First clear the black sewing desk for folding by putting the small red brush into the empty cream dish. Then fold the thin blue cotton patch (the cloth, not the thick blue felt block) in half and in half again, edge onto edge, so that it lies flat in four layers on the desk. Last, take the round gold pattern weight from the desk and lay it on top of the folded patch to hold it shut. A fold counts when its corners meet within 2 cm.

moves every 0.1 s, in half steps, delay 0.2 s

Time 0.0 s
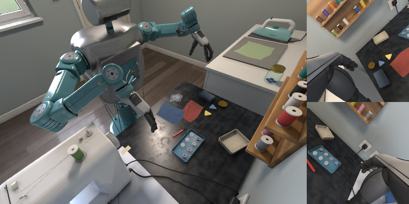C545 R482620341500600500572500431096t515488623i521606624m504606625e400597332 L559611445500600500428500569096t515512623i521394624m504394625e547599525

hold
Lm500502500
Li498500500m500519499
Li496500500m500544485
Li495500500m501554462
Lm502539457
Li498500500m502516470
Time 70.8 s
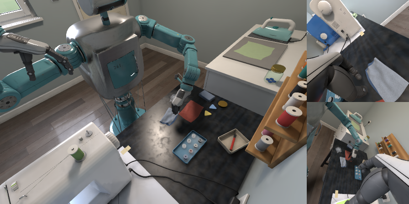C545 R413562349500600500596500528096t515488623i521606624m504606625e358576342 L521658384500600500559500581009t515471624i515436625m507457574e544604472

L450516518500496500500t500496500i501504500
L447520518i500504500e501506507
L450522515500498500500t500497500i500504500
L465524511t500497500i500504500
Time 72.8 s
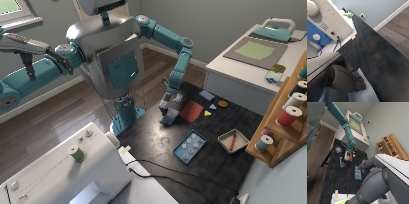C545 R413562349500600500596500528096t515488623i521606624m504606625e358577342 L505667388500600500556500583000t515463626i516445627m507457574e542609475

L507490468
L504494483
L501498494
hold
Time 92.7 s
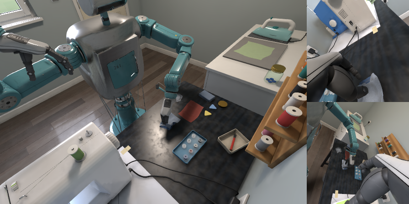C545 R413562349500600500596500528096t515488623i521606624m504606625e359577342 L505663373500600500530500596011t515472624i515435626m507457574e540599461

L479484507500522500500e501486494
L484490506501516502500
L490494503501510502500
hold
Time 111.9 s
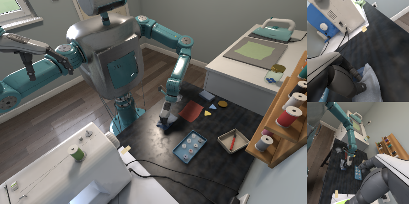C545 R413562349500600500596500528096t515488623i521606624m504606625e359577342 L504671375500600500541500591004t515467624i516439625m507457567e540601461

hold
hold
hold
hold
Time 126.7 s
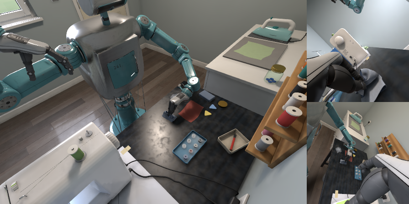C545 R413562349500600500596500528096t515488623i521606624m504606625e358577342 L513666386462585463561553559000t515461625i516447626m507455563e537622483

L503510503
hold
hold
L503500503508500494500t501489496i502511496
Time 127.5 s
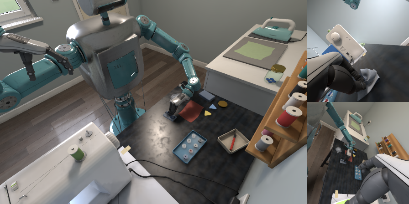C545 R413562349500600500596500528096t515488623i521606624m504606625e358577342 L515669388467589468564546562000t515461625i516447626m507455564e538621483

L506500508514500486500t500510500m500500502
L504500505508500491500i499496500m499500502
Lm499500502
L500500500502500499500m500500502
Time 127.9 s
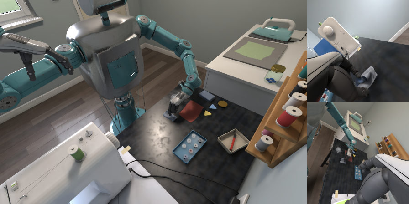C545 R413562349500600500596500528096t515488623i521606624m504606625e358577342 L516669390476594477568533566017t515475625i515431626m507456570e541616483

Lm500500502
Lm500500502
hold
L506500501505500496500e506486495
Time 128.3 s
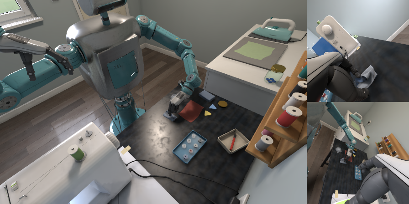C545 R413562349500600500596500528096t515488623i521606624m504606625e358577342 L517669390478595479568531566018t515477625i515430626m506457573e542615483

L511500501508500491500
L517500502511500488500
L517502504511500488500
L515500506510500490500
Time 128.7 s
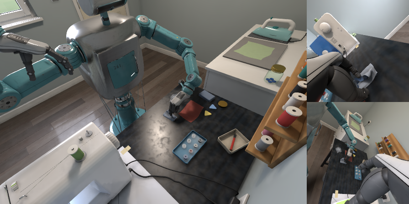C545 R413562349500600500596500528096t515488623i521606624m504606625e358577342 L518669390482597482569525567018t515477625i515430626m506457574e543612482

L514502507510500490500
L514500507508500491500
L512502508509500492500
hold
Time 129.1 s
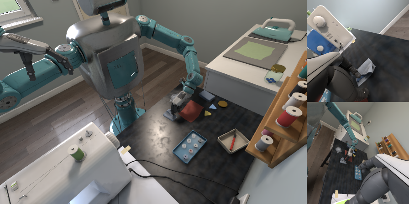C545 R413562349500600500596500528096t515488623i521606624m504606625e358577342 L522669392490599489571515569018t515477625i515430626m506457574e544609480

hold
L500500500
hold
L500498500
L503492500
L506484501
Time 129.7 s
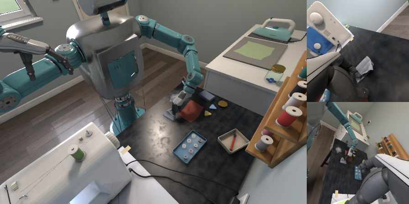C545 R413562349500600500596500528096t515488623i521606624m504606625e358577342 L523670393492599493571511569018t515477625i515430626m506457574e545607479

L505480493503500497500
L502480483503498495500
L499480470506496492500
L496482464509496492500
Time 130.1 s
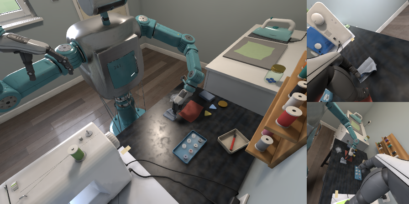C545 R413562349500600500596500528096t515488623i521606624m504606625e358577342 L524667392493600493571510569018t515477625i515430626m506457574e545606479

L496486467509496492500
L497490474505498493500
L499494486e497486481
hold
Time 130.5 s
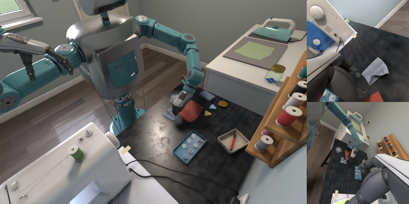C545 R413562349500600500596500528096t515488623i521606624m504606625e359577342 L524663385499600499570501572018t515477625i515430626m506457574e544602471

hold
hold
L488500507509496492500
L474500516520494483500
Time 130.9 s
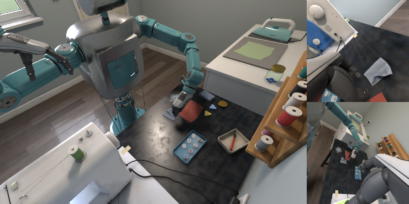C545 R413562349500600500596500528096t515488623i521606624m504606625e358577342 L524662384500600500570500572018t515477625i515430626m506457574e544600469

L467498522525494477500
L464500525526494475500
L467502522525494477500
L473506517522494482500
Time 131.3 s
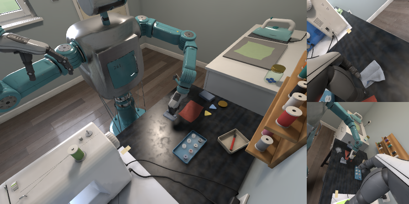C545 R413562349500600500596500528096t515488623i521606624m504606625e358577342 L519662388512598514565482573018t515477625i515430626m506457574e544596466

L482512513512496490500
L488518507
L494522505
L493520501
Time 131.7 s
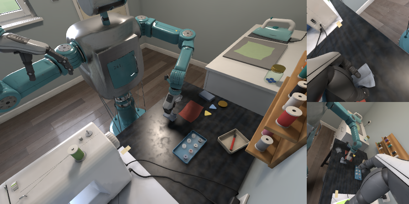C545 R413562349500600500596500528096t515488623i521606624m504606625e358577342 L514664392522594526560466572018t515477625i515430626m506457574e542592461

L491512495
L488504492
L488502489
L488500489
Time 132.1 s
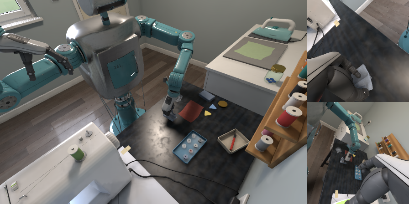C545 R413562349500600500596500528096t515488623i521606624m504606625e358577342 L512667392522594526560466572018t515477625i515430626m506457574e541594460

L488500489
L491500489
L494500492
hold
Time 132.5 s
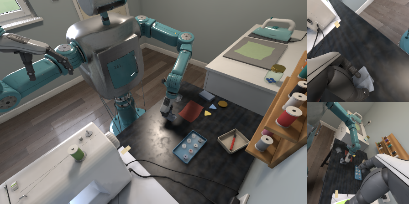C545 R413562349500600500596500528096t515488623i521606624m504606625e358577342 L510668390522594526560466572018t515477625i515430626m506457574e540594457

hold
hold
L497492500
L493484498e502484496
L492492496
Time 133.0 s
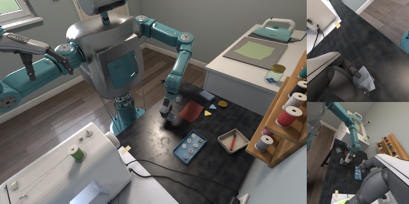C545 R413562349500600500596500528096t515488623i521606624m504606625e358577342 L509667389522594526560466572018t515477625i515430626m506457574e539595457

L491504495
L491510495
L492508494
L492504494
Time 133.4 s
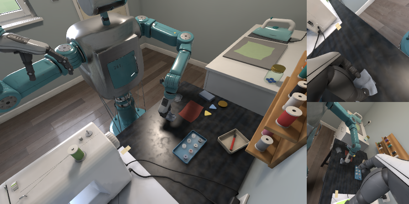C545 R413562349500600500596500528096t515488623i521606624m504606625e358577342 L507666388522594526560466572018t515477625i515430626m506457574e539593455

L491502492
L490500490
L492500491
L496500495
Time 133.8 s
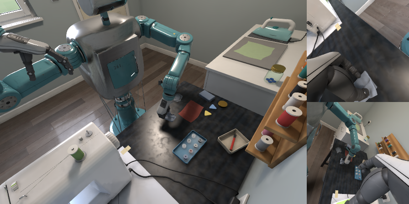C545 R413562349500600500596500528096t515488623i521606624m504606625e359577342 L506667386522594526560466572018t515477625i515430626m506457574e537594454

hold
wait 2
L506490501
L511482504
L521484506
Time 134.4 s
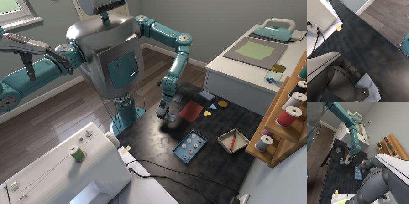C545 R413562349500600500596500528096t515488623i521606624m504606625e359577342 L505667386522594526560466572018t515477625i515430626m506457574e536594452

L526492510
L523502509
L515512506
L506516501
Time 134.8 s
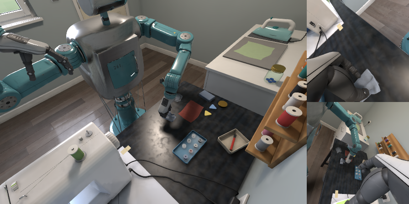C545 R413562349500600500596500528096t515488623i521606624m504606625e358577342 L508665387522594526560466572018t515477625i515430626m506457574e538593455

L500516497
L495510494
L492504491
L491500489
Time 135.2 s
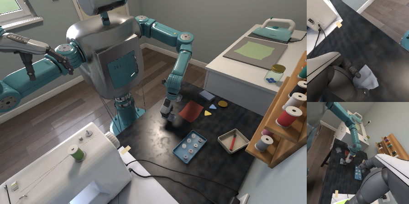C545 R413562349500600500596500528096t515488623i521606624m504606625e358577342 L510667387522594526560466572018t515477625i515430626m506457574e538594455

L491500489
L491500489
L492500491
hold
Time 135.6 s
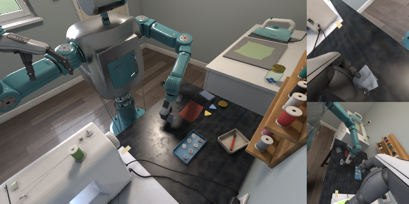C545 R413562349500600500596500528096t515488623i521606624m504606625e359577342 L509668385522594526560466572018t515477625i515430626m506457574e537595453

L499500498
hold
hold
L500488500
L502478499
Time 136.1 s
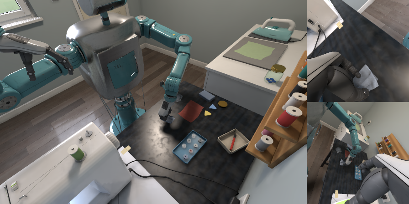C545 R413562349500600500596500528096t515488623i521606624m504606625e359577342 L508668384522594526560466572018t515477625i515430626m506457574e536595452

L509474498497500503500
L517478499492500506500
L530482499485500513500e524498535
L538488499478498518500e528508549
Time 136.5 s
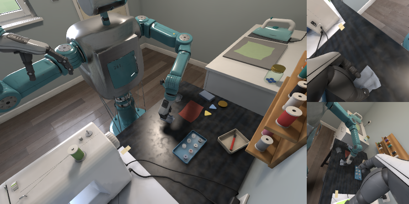C545 R413562349500600500596500528096t515488623i521606624m504606625e359577342 L508664384521594525560467572018t515477625i515430626m506457574e537594453

L544492497474498522500e528520555
L544494497474498522500
L537496498480498517500
L527496498486500511500
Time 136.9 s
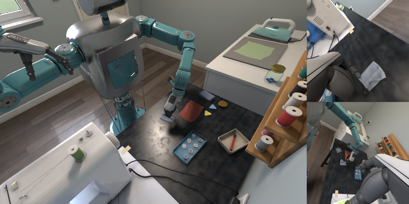C545 R413562349500600500596500528096t515488623i521606624m504606625e358577342 L514661383512598514562482576018t515477625i515430626m506457574e542595462

L514498499492500506500
L506500501
hold
hold
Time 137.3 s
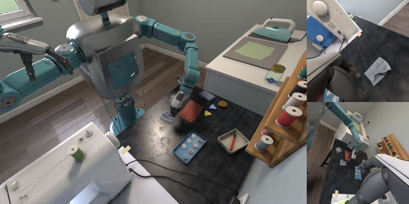C545 R413562349500600500596500528096t515488623i521606624m504606625e359577342 L521660382500600500563500578018t515477625i515430626m506457574e544599469

L489506509500498500500
L477512519500496500500
L468518527500494500500
L468518527500494500500
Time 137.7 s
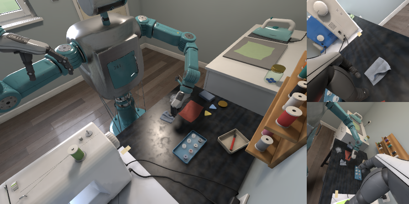C545 R413562349500600500596500528096t515488623i521606624m504606625e359577342 L520661383500600500562500578018t515477625i515430626m506457574e544599469

L477518522500496500500
L488518517
L499516514501498502500
L505516512
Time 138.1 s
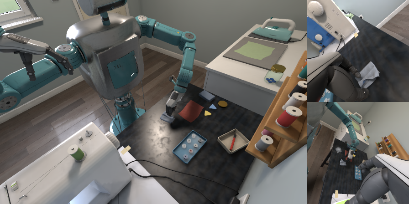C545 R413562349500600500596500528096t515488623i521606624m504606625e359577342 L514665388500600500559500581018t515477625i515430626m506457574e546601474

L506514511500500500500
L506514508
L505512506
L503510503
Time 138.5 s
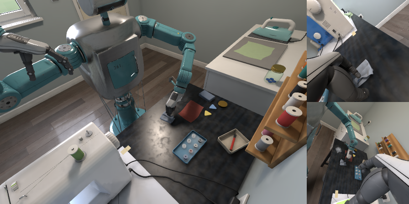C545 R413562349500600500596500528096t515488623i521606624m504606625e359577342 L514668391500600500559500581018t515477625i515430626m506457574e546602476

L503506500
hold
L500500500
hold
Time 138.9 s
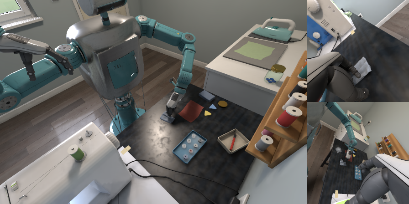C545 R413562349500600500596500528096t515488623i521606624m504606625e359577342 L515670391500600500559500581018t515477625i515430626m506457574e545603477

L500498500
L500488500e504488499
L501476502e507480502
L504466502
L507458502
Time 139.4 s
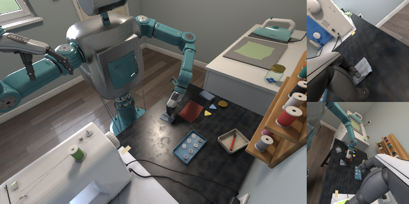C545 R413562349500600500596500528096t515488623i521606624m504606625e359577342 L515668391500600500559500581018t515477625i515430626m506457574e546602477

L513448503
L517444504
L514452504
L510466502
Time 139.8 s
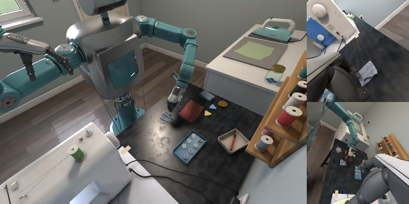C545 R413562349500600500596500528096t515488623i521606624m504606625e359577342 L517659392500600500559500581018t515477625i515430626m506457574e548598478

L506482501
hold
hold
hold
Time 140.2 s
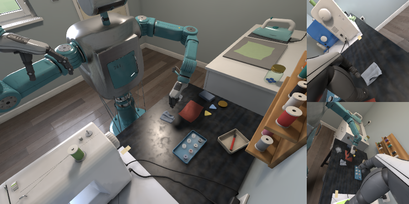C545 R413562349500600500596500528096t515488623i521606624m504606625e358577342 L519653392500600500559500581018t515477625i515430626m506457574e549594480

Lt500501500i500499500m500500501
Lt500508501i501490501m500499509
Lt500521502i502479501m498487534
Lt500530499i504474499m497456547
Lt500526497i505476497m498443537
Li504485497m500458515
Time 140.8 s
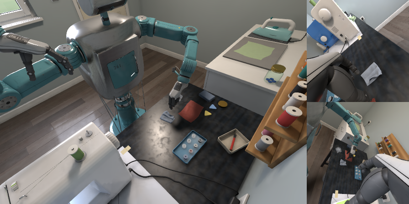C545 R413562349500600500596500528096t515488623i521606624m504606625e359577342 L519653392500600500559500581044t515491627i516414627m505451599e549594480

Lt500507498m501478501
Lm500489499
Lm500493500
hold
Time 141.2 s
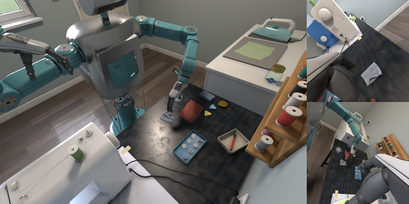C545 R413562349500600500596500528096t515488623i521606624m504606625e359577342 L519653392500600500559500581096t515511623i521395624m504400625e549594480

L503500500t500493501i500506501m500504500
L515500503500492500500t500487501i500512501m500510500
L534498506500482500500t500484501i500515501m500512500
L557496510500472500500t500494500i500506500m500512500
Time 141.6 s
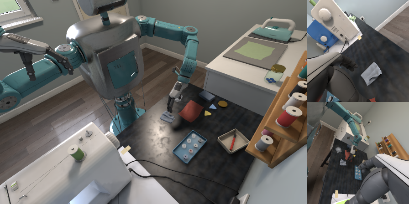C545 R413562349500600500596500528096t515488623i521606624m504606625e359577342 L520653393500600500558500581095t515508624i521398625m504396625e549594480

L577496511500462500500t500495500i500505500m500505500e509486536
L590496514500456500500m500505500e508484538
L596496516500452500500t500494500i500503500m500501500e507486536
L599494516500450500500t500499500m500503500e506488532
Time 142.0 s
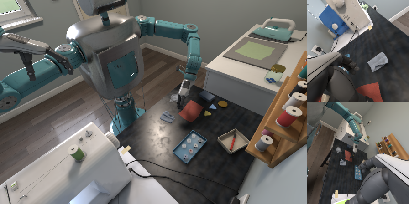C545 R413562349500600500596500528096t515488623i521606624m504606625e359577342 L533652395500600500538500592072t515496624i521410625m504409625e550593485

L601496515499450498500e505490527
L601496515499450498500
L599496516500452500500
L601494515500452500500
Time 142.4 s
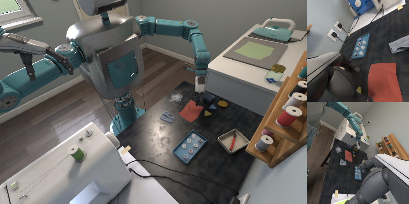C545 R413562349500600500596500528096t515488623i521606624m504606625e358577342 L554651398500600500502500600067t515494624i521412625m504412625e551590492

L601496515502450499500
L601500515500448497500
L598506515499452498500
L585518512499468498500e499504480
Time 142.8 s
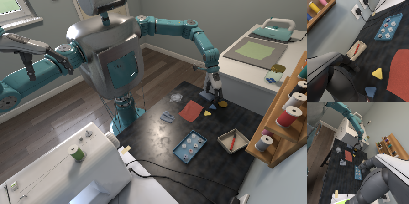C545 R413562349500600500596500528096t515488623i521606624m504606625e359577342 L576650402499600500466500594067t515494624i521412625m504412625e551589494

L571530511502486499500
L550530508
L531524506
L515514503499500498500
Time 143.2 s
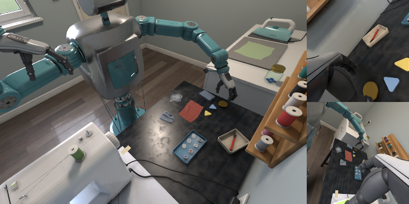C545 R413562349500600500596500528096t515488623i521606624m504606625e359577342 L593655405499600500448499586067t515494624i521412625m504412625e551590490

hold
hold
hold
L500514500
L500530497
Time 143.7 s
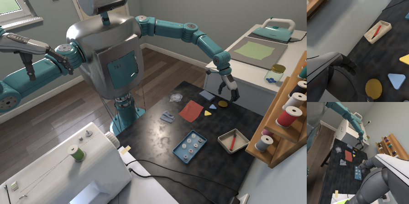C545 R413562349500600500596500528096t515488623i521606624m504606625e359577342 L596657405500600500448500586067t515494624i521412625m504412625e551593488

L499538496
L500538497
L500538500
L502534499
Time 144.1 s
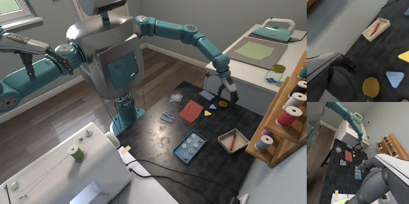C545 R413562349500600500596500528096t515488623i521606624m504606625e359577342 L596662405500600500448500586067t515494624i521412625m504412625e550595487

L499530498
L500526500
L500516500
hold
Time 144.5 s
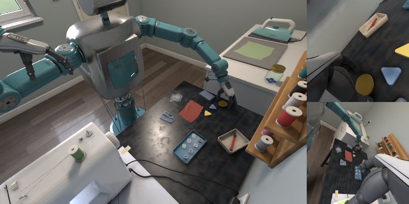C545 R413562349500600500596500528096t515488623i521606624m504606625e359577342 L596669405500600500448500586067t515494624i521412625m504412625e548599484

hold
hold
Lt500495500i500506500m500505500
hold
Lt500495500i500505500m500505500
